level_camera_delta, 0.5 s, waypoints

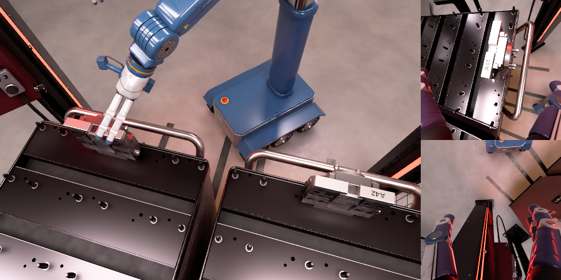R -452 625 922, 0 100 0, 48 0 -88, 126, tips 0 -75 146, 12 74 147, -12 74 147. L -262 589 389, -56 81 -18, 11 28 95, 126, tips 0 102 126, 12 -102 128, -12 -102 129. Camera 815, -6 89 45, 100 6 0

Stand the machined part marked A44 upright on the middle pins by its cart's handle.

done
